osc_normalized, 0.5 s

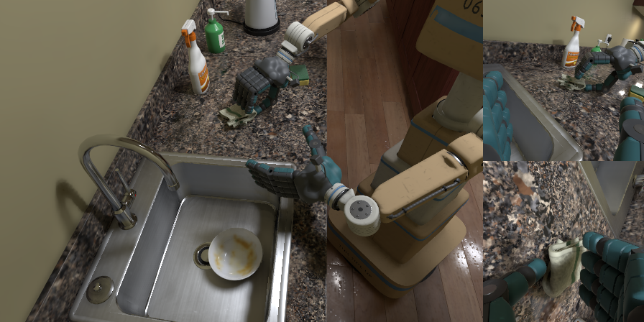R 499 -450 926, 73 -4 -68, 67 -11 73, 49, tips 0 -39 180, 43 36 184, 14 36 184, -14 36 184, -43 36 184. L 594 -167 990, 0 -99 -11, -97 -2 23, 156, tips 0 97 180, 43 -93 183, 14 -93 183, -14 -93 183, -43 -93 183. Camera 974 258 1650, -32 -56 -77, -81 58 -8

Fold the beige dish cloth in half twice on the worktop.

[0.039, -0.027, 0.104, 0.053, 0.262, -0.086, 0.18, 0.000, -0.053, 0.001, 0.000, 0.057, 0.001, 0.000, 0.057, 0.001, 0.000, 0.057, 0.001, 0.000, 0.057, 0.001, 0.001, 0.000, -0.002, 0.000, 0.000, 0.000, -1.00, 0.000, 0.000, 0.000, 0.000, 0.000, 0.000, 0.000, 0.000, 0.000, 0.000, 0.000, 0.000, 0.000, 0.000, 0.000]
